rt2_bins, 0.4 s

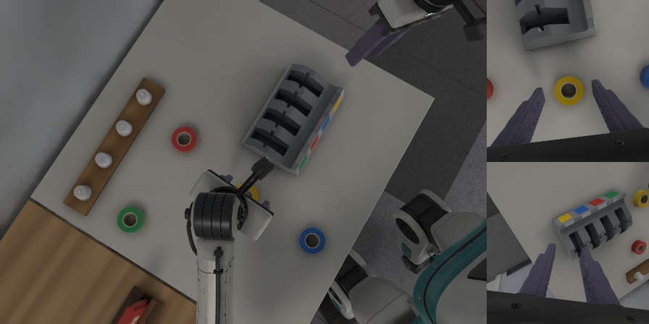R 479 -65 174, 8 34 -94, 15 92 35, 38. L 417 238 53, 9 -25 -96, -95 -32 0, 74. Base. Camera 335 297 971, 14 -10 -98, -60 -80 -1

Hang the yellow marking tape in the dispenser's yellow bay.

0 128 128 128 128 128 128 179 128 128 105 128 128 128 108 128 128 128
